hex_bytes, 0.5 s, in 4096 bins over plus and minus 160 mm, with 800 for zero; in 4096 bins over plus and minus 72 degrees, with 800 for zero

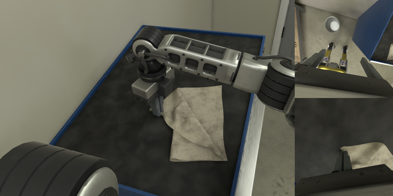R -36 543 555, 1 100 1, 62 -1 78, 2. L -72 357 83, 0 100 0, 37 0 93, 110. Camera 557, -8 66 74, 99 12 0

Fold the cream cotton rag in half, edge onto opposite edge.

7E8827790800800800F77800800800800800800000
